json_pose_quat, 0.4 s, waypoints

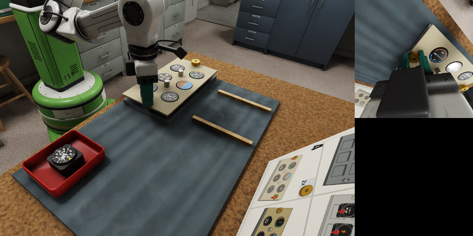R 731 -279 63, -1 0 -100, -69 72 1, 28. Camera 1037 -670 421, -35 66 -66, 87 50 4
{"arm": {"position": [0.731, -0.279, 0.063], "rotation": [0.002, 0.373, -0.928, -0.003], "gripper": 0.028}}

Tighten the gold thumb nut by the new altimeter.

{"arm": {"position": [0.732, -0.279, 0.062], "gripper": 0.044}}
